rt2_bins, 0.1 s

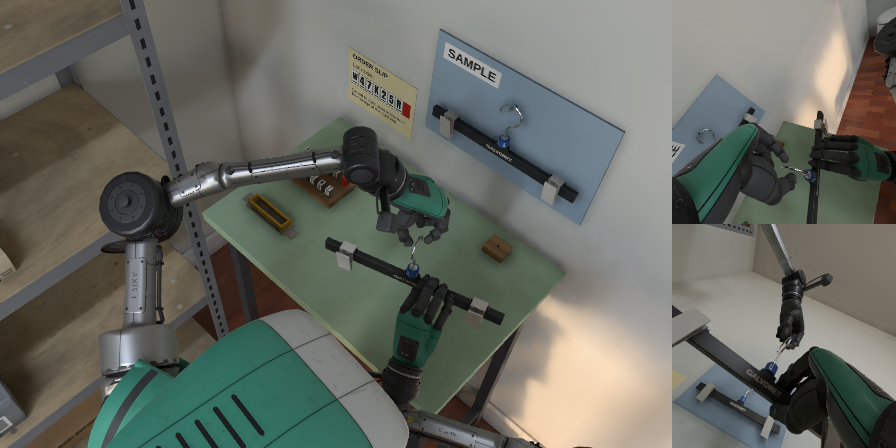R 504 -19 169, 100 4 3, -3 6 100, 18, tips 14 21 124, 20 55 126, 4 54 126, -13 54 122, -28 49 109. L 508 13 280, -1 3 -100, -62 79 3, 8, tips 16 -31 123, 16 -63 124, 6 -44 69, -9 -40 61, -21 -39 55. Base. Camera -115 -176 1144, 54 29 -79, 48 -88 0

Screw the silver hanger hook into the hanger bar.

0 128 128 128 128 128 128 246 128 128 128 128 128 128 128 128 128 128 128 128 128 128 128 128 129 128 128 128 173 171 128 130 128 128 127 128 128 129 128 128 128 128 128 128 128 128 128 128
